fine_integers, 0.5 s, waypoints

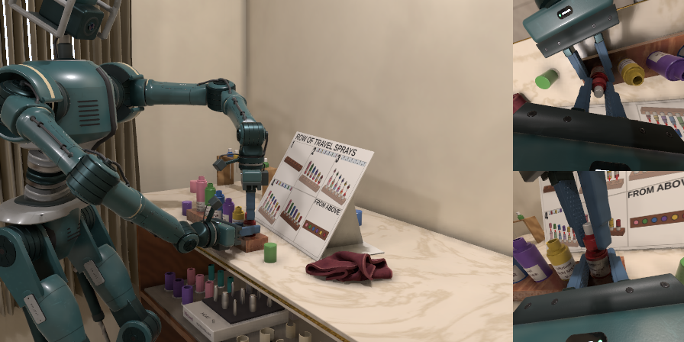R 519 58 52, 55 83 -8, 83 -56 1, 32. L 519 56 90, 0 -3 -100, -35 93 -3, 22. Base. Camera 956 -1338 497, -28 94 -20, 96 29 0
51884,5814,5158,-16998,-9216,-15818,3165,51867,5647,9001,5628,-30810,461,2233,0,0,0

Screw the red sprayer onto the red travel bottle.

51904,5769,5128,-17033,-9135,-15757,26,51832,5705,8794,-12335,-28899,277,0,9,-15,1
